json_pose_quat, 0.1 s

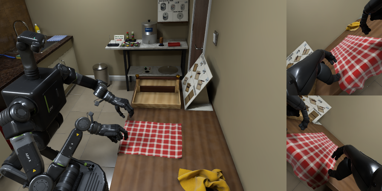R 472 -106 73, 36 8 -93, 91 21 37, 40, tips 14 19 124, 24 74 126, 6 74 126, -10 40 66, -21 39 60. L 475 96 73, 37 -8 -93, -90 21 -37, 39, tips 15 -20 124, 24 -74 125, 6 -74 125, -10 -40 66, -21 -39 60. Base. Camera 706 -853 833, -11 84 -54, 99 10 -4
{"right": {"position": [0.472, -0.106, 0.073], "rotation": [0.119, 0.613, 0.767, 0.148], "gripper": 0.040, "thumb": [0.014, 0.019, 0.124], "index": [0.024, 0.074, 0.126], "middle": [0.006, 0.074, 0.126], "ring": [-0.010, 0.040, 0.066], "little": [-0.021, 0.039, 0.060]}, "left": {"position": [0.475, 0.096, 0.073], "rotation": [0.121, -0.612, 0.767, -0.148], "gripper": 0.039, "thumb": [0.015, -0.020, 0.124], "index": [0.024, -0.074, 0.125], "middle": [0.006, -0.074, 0.125], "ring": [-0.010, -0.040, 0.066], "little": [-0.021, -0.039, 0.060]}, "base": [0.000, 0.000, 0.000]}

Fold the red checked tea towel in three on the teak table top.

{"right": {"position": [0.482, -0.106, 0.073], "rotation": [0.119, 0.612, 0.767, 0.150], "gripper": 0.038, "thumb": [0.015, 0.020, 0.124], "index": [0.024, 0.073, 0.126], "middle": [0.006, 0.073, 0.126], "little": [-0.021, 0.039, 0.059]}, "left": {"position": [0.484, 0.095, 0.073], "rotation": [0.120, -0.612, 0.766, -0.152], "gripper": 0.037, "thumb": [0.015, -0.023, 0.124], "middle": [0.006, -0.072, 0.125]}}
